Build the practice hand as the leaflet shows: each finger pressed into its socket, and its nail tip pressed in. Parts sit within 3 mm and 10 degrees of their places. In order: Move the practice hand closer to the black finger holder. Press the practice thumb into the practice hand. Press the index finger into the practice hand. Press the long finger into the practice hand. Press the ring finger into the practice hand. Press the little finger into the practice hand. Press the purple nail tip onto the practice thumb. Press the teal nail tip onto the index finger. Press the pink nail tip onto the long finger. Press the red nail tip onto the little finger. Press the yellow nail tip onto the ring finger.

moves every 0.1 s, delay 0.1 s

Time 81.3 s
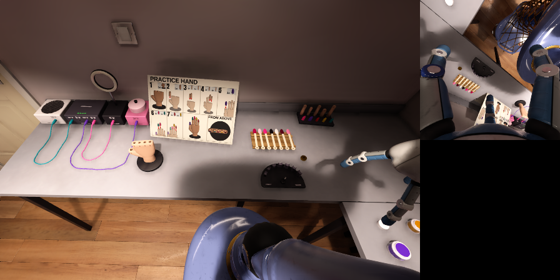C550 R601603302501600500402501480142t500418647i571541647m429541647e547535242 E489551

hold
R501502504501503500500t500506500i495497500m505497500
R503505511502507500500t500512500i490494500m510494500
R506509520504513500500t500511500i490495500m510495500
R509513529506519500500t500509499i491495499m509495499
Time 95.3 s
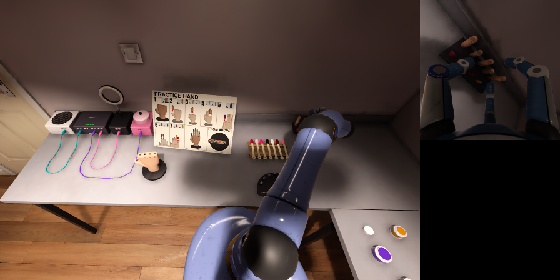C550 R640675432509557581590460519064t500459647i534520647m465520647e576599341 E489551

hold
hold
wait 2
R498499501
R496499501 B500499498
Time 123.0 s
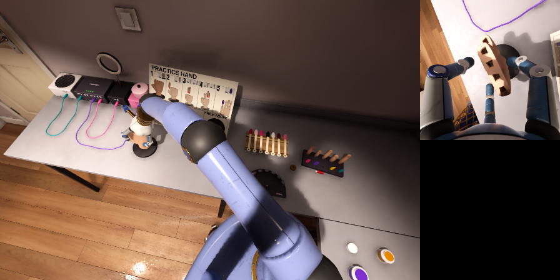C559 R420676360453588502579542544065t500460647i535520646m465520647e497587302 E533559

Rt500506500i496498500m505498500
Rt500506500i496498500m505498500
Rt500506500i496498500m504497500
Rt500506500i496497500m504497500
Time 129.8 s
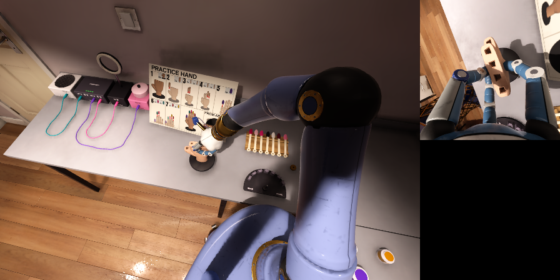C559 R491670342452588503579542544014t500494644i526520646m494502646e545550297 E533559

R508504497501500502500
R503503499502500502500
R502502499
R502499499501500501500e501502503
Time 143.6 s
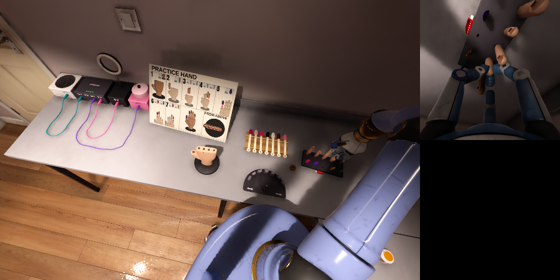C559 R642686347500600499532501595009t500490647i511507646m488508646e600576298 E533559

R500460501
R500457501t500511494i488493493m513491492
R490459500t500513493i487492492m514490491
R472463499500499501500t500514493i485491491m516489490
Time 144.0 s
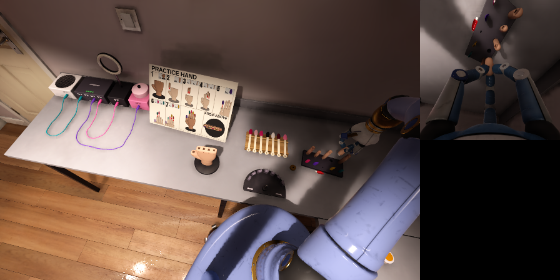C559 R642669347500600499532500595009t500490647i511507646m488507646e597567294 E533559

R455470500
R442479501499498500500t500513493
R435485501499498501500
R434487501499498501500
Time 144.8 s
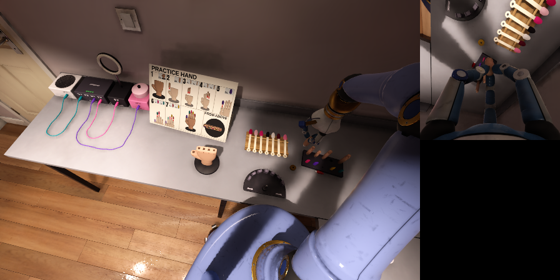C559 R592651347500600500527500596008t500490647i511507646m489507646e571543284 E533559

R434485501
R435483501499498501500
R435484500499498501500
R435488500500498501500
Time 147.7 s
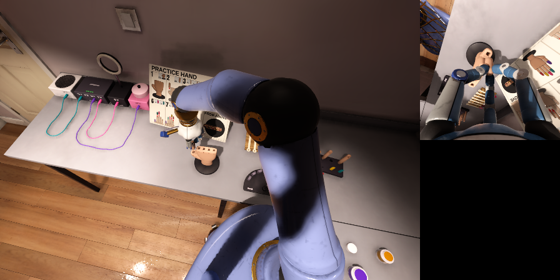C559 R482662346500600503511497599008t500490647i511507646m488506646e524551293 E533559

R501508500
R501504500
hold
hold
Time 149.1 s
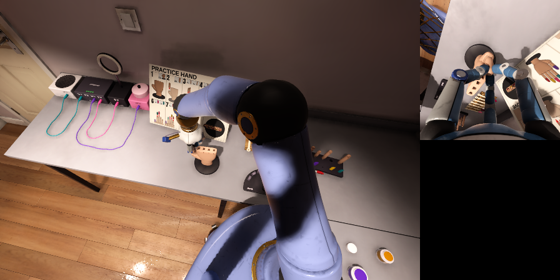C559 R482668346500600504510496599008t500490647i511506646m489507647e522553295 E533559

Rt500513493i487491492m515489491
Rt500514492i486490491m515489490
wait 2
R500501500t500520488i479486484m523485483
R500500500t500519489i480487485m522486484
Rt500507497i493495496m508495496
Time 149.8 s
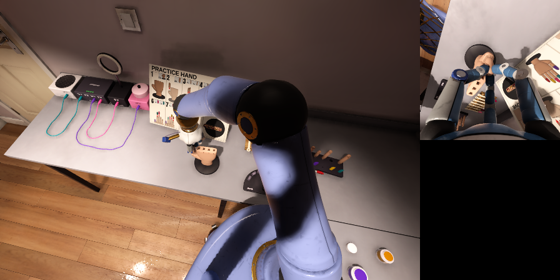C559 R482668346500600504510496599007t500490647i510506645m489506646e522553295 E533559

Rt500499500i501500500m499500500
Rt500498500i502501500m499501500
Rt500498500i502501500m498501500
Rt500498499i502501500m498501500
Rt500493499i505503500m494503500
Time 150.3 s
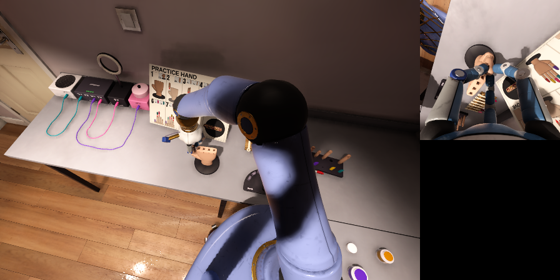C559 R482668346500600504510496599012t500487647i513507646m488507646e522553295 E533559

Rt500492500i506504501m492504501
Ri504503501m491505501
Rt500498500i501501500m491505501
Rm492504502
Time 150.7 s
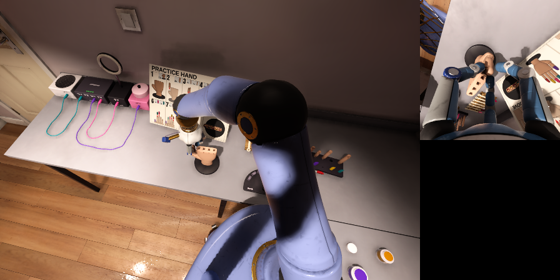C559 R482668346500600504510496599023t500480647i518511646m485509645e522553295 E533559

Rm493503502
R501499500
R501498501i500500501
R501496501m493503503
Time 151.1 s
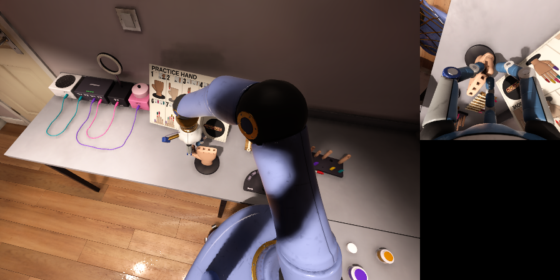C559 R482668346500600504510496599026t500480646i517510646m481511645e522553295 E533559

R500492500m496502502
R499489499m504498500
R499490499498500500500m506497499
R500493500496500500500m506497499
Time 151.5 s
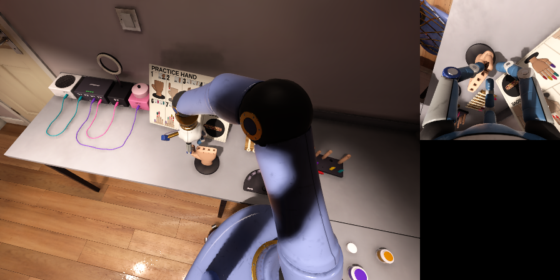C559 R482664346500600503510497599028t500480646i518511647m478512648e523552294 E533559

R500496500496500500500
hold
hold
Rt500502500i497498500m503499500
Rt500505500i495497500m505497500
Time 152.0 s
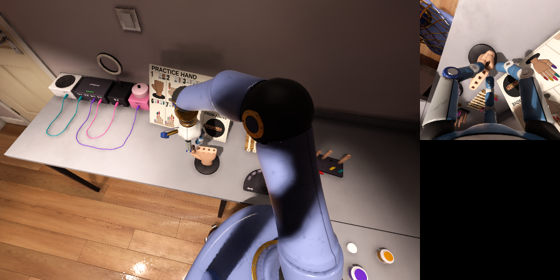C559 R482663345500600499510501599025t500480646i518511647m482510647e524552295 E533559

hold
Rt500505500i495497499m505497499
Rt500505500i495497499m505497499
Rt500505500i495497500m505498500
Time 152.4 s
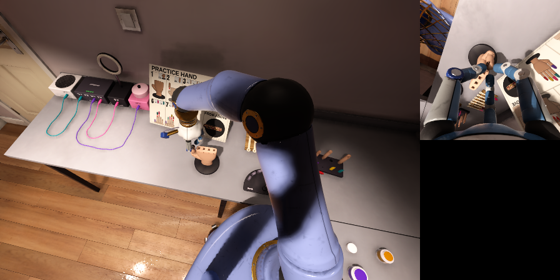C559 R482663345500600499510501599014t500485646i513508647m487507647e524552295 E533559

Rt500505500i496497500m504498500
Rt500505500i496497500m504498500
Rt500505500i495497500m504497500
Rt500505500m504497500
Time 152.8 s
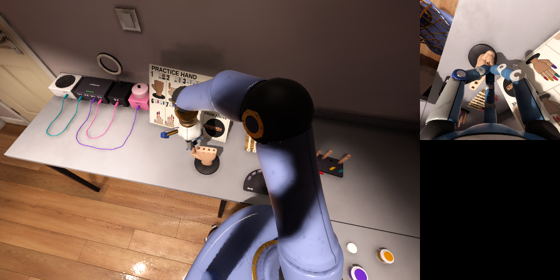C559 R482663345500600499510501599002t500491647i507504647m492505647e524552295 E533559

Rt500505498i494496497m506497497
Rt500514492i482490488m517490488
Rt500523485i472483476m528484477
Rt500528480i466480468m533481469
hold
Rm532481470
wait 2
R500502500
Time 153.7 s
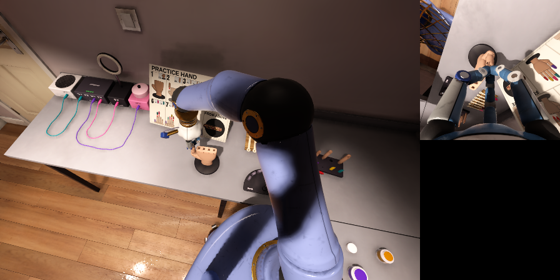C559 R482663345500600499510501599000t500495646i505503647m495503646e524552295 E533559

R499505500
R499505500
R500503500
R501502500t500524483i470482473m529483474
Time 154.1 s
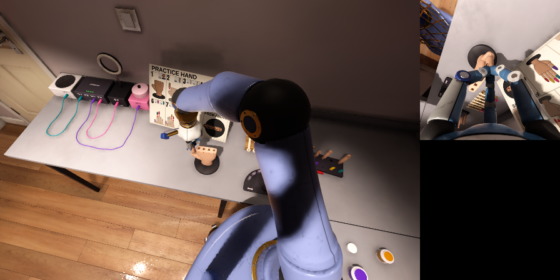C559 R482664346500600499510501599000t500495646i505503647m495503646e523553295 E533559

Rt500521487i474484479m525485480
R500502500t500517490i478487484m521488485
Rt500513493i483490488m516490489
Rt500509496i488493493m511493494
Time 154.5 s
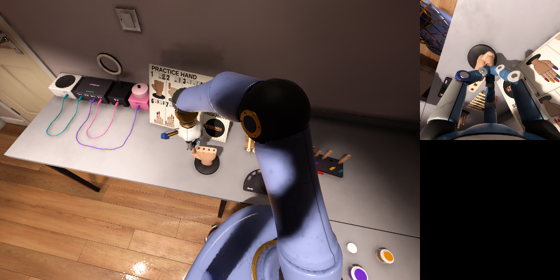C559 R482665346500600499510501599000t500494647i505503647m495503647e523553296 E533559

R500504500t500506497i491494495m508495496
R500506500
R501506500t500507496i490494494m509494494
R501507500t500507497m509495495
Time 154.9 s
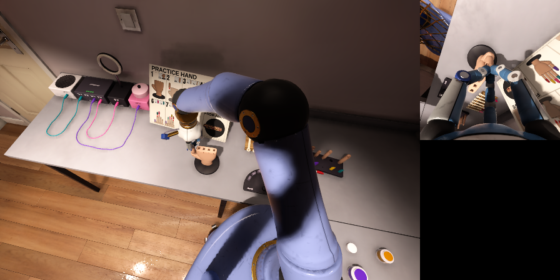C559 R482666346500600499510501599000t500494647i506504648m494504647e523554296 E533559

R501508500
R500509499
R500508499m509494495
hold
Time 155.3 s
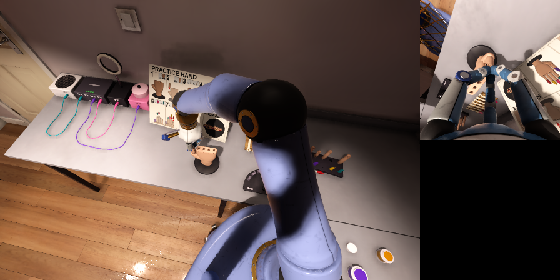C559 R482667346500600499510501599000t500494647i506505648m494505648e523554297 E533559

hold
R503495500t500504497i493495495m507495495
R509484500500499500500t500496499i501499497m499499497
R527478502500496500500t500488500i509505499m491505499
R547477503500494500500t500486500i512507500m488507500
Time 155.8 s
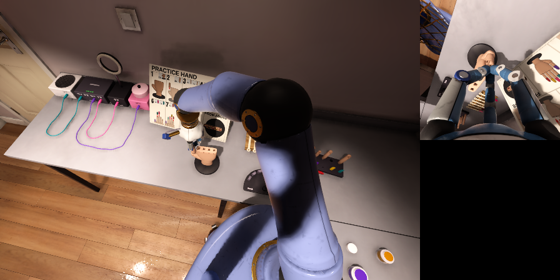C559 R484664346500600499509501600000t500492647i507504647m493504647e525552295 E533559

R558480503500494500500
R562481502500493500500
R564486501499492500500
R566492502499492500500
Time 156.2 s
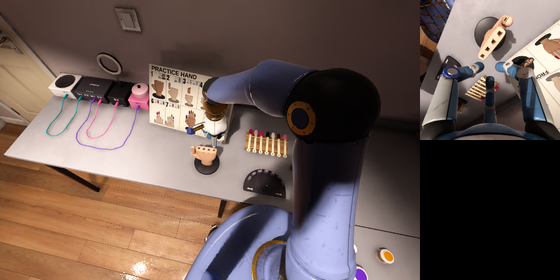C559 R507655347500600500500500600026t500479647i518510647m482510646e539543289 E533559

R567499504499492499500
R567504505499493499500
R566509505500493499500
R565514503500492499500
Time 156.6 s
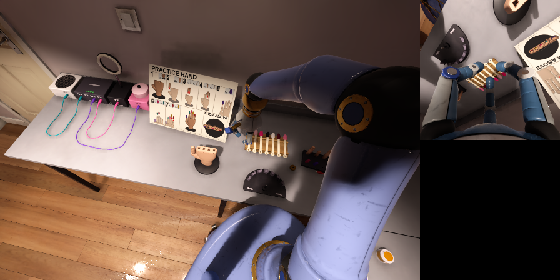C559 R536654349499600499487501599027t500478647i518511647m481511647e552541287 E533559

R564518502500492500500
R564519503500493500500
R564519504500493499500
R564518504500492499500
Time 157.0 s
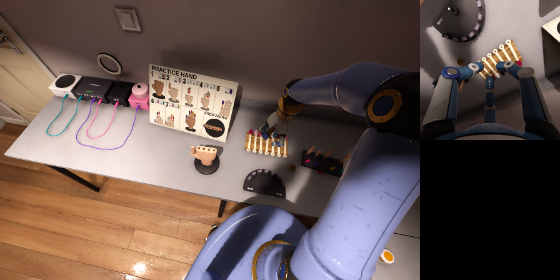C559 R565661351499600499476501597027t500478647i518511647m481511647e565545290 E533559

R564517504501492499500
R564516503501493499500
R560515503501494499500
R554513504501494499500
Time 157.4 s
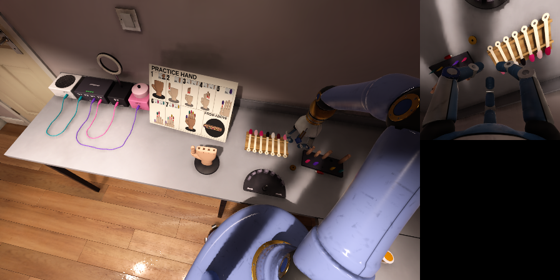C559 R593669353500600499465501593027t500478647i518511647m481511647e580553293 E533559

R543511504500495500500
R532509503500496500500
R521506502
R512503501501499499500
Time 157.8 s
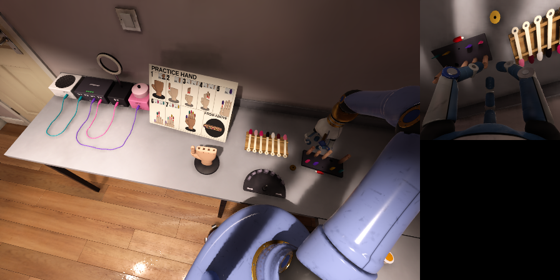C559 R613674354499600499457501590027t500478647i518511647m481511647e591562294 E533559

R506500500
hold
hold
hold
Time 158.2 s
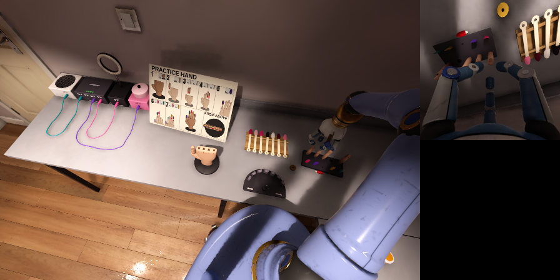C559 R617675355500600499456500590027t500478647i518511647m481511647e593563294 E533559

hold
R500506502500504500500
R500512504500508500500
R500517504500507500500
R500521502
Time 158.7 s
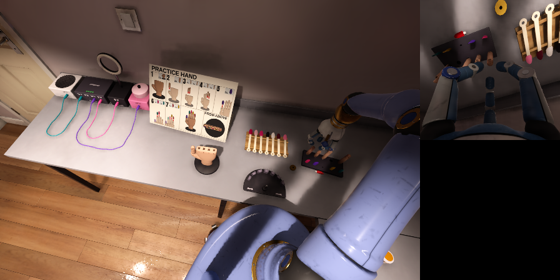C559 R617678356500600499463501593027t500478647i518511647m481511647e593566297 E533559

R500522501500501500500
R500520501
R500515500
R500509499
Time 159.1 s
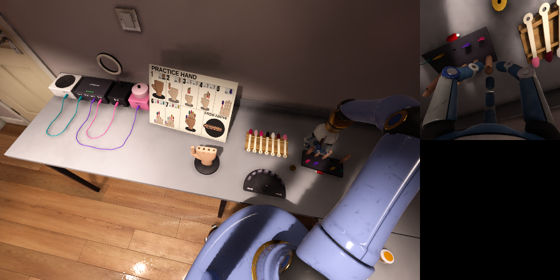C559 R617687356500600499465501594027t500478647i518511647m481511647e594571299 E533559

R500504499
R500501500
hold
hold
hold
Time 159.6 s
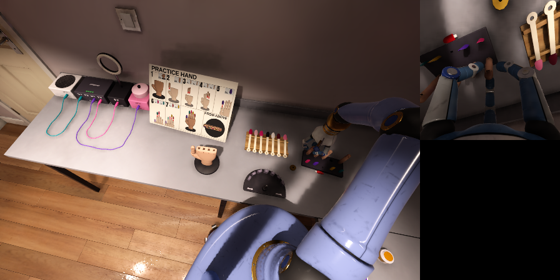C559 R617689356500600499465501594027t500478647i518511647m481511647e594572300 E533559

Rt500505500i495497500m504498500
hold
Rt500505500i495497499m504497500
Rt500505500i494497499m504497500
Rt500505500i495497500m504497500
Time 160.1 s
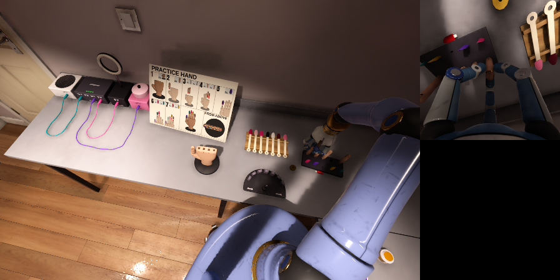C559 R617689356500600499465501594017t500484647i513508647m485508647e594572300 E533559

Rt500503500i496497500m505498500
Rt500502499i498498499m502499499
Rt500505497i494496496m506497496
Rt500507497i492495495m507496496
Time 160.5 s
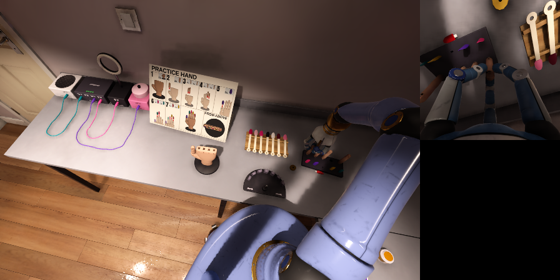C559 R617689356500600499465501594013t500486647i512507648m487507647e594572300 E533559

Rt500506497
Ri494496496m505497497
Rt500507497i491495495m509495496
Rt500511494i486492491m514492492
R500496500t500512494i485491490m515491491
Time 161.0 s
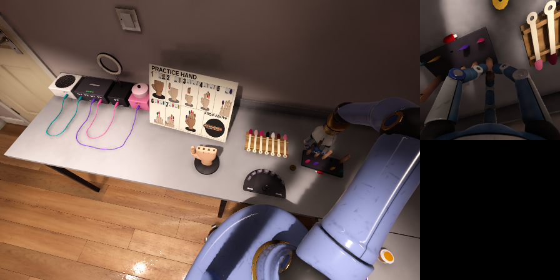C559 R617689356500600499465501594011t500486647i511507647m488507646e594572300 E533559

R500489500
R500479499
R499468499i486490491m514493492
R499460500
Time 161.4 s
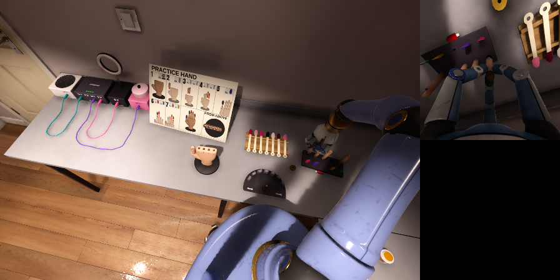C559 R617684356500600499465501594010t500487646i510507646m488505646e593569298 E533559

R499457501t500512494i485489490m516493491
R490458501t500514493i483488489m518492490
R475460499500498500500t500516492i481486487m520491488
R459467497500497500500t500516491i480486486m521491487
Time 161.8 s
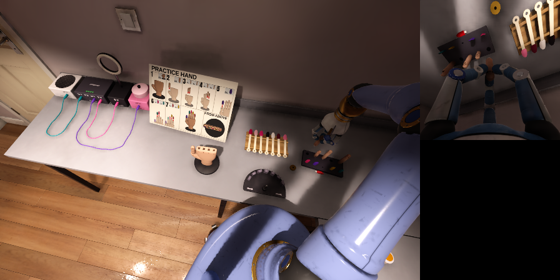C559 R615666356500600500465500594010t500487646i510507646m488505646e589559293 E533559

R445476495500496501500
R438482494500496501500
R436482494500496501500
R436482495500495501500
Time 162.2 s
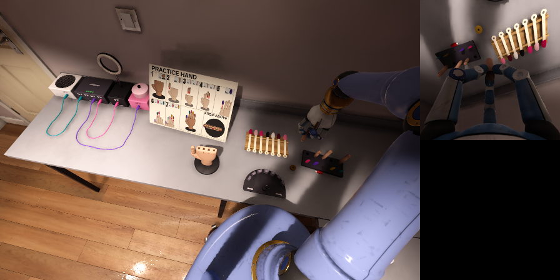C559 R593654354500600501460499592009t500488646i510507646m489506646e577547287 E533559

R437481495500495501500
R438481495500496501500
R437481495500496501500i481485485
R436483495500496501500
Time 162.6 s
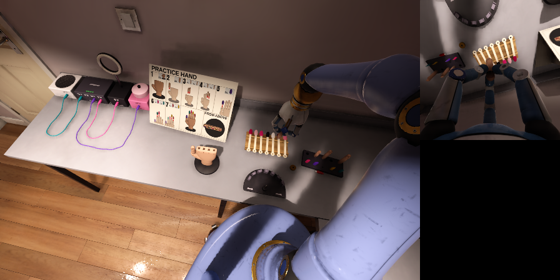C559 R565646351500600502454498589009t500488646i510507646m489506646e565539281 E533559

R436486495500495501500
R435491496500495501500t500513493i483487488m518493489
R433498496500496501500t500515492i481486486m520492488
R434505496500496501500t500511495i486488491m515495492
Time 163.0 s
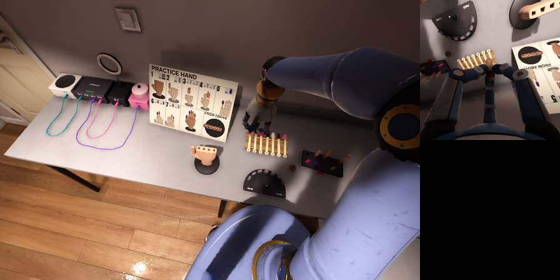C559 R533640349499600502447498585009t500488646i510507646m489506646e553537280 E533559

R434511496501495501500
R439515495501495501500t500512494i485488490m516495491
R445517494501496501500t500514493i482487488m517493490
R454515495501497501500t500515491i480486485m519492488
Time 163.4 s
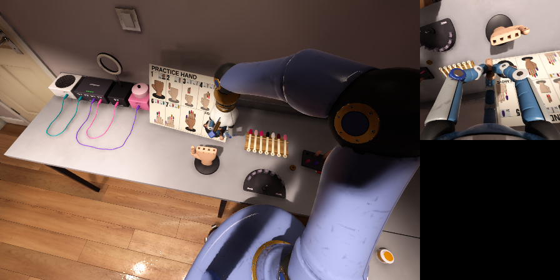C559 R508644346499600503442497581010t500487646i511506647m489506646e545540285 E533559

R464511497501498501500t500516491i479485485m520491488
R476508498501498501500
R485505499t500510495i485489490m514495493
R492502499
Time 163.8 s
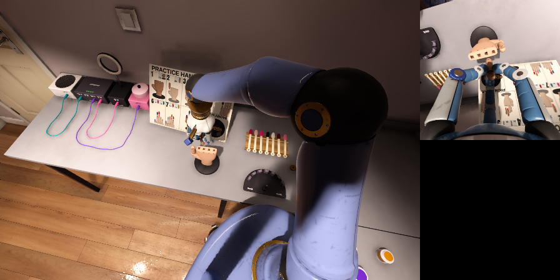C559 R491650345498600504439496579009t500488646i511506646m490506646e538544290 E533559

R497501500
R500500500500500501500
hold
hold
